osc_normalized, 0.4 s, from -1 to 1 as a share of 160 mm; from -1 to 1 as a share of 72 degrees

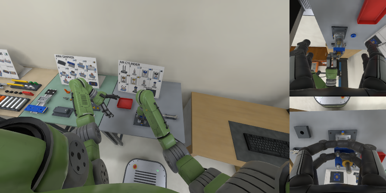R 417 58 149, 0 0 -100, 0 100 0, 0, tips 18 -7 127, 18 5 126, -18 13 130, -18 -13 130. L 449 281 201, 0 -65 -76, 100 0 0, 126, tips 18 74 147, 18 -74 147, -18 -74 147, -18 74 147. Base. Camera 105 13 844, 58 8 -81, 14 -99 0

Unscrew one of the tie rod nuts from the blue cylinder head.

[0.002, -0.013, -0.001, -0.001, 0.000, 0.102, 0.92, 0.000, -0.087, 0.065, 0.000, 0.134, 0.102, 0.000, 0.134, 0.110, 0.000, -0.135, 0.110, 0.000, 0.000, 0.000, 0.000, 0.000, 0.000, -1.00, 0.000, 0.000, 0.000, 0.000, 0.000, 0.000, 0.000, 0.000, 0.000, 0.000, 0.000, 0.000, 0.000, 0.000, 0.000]
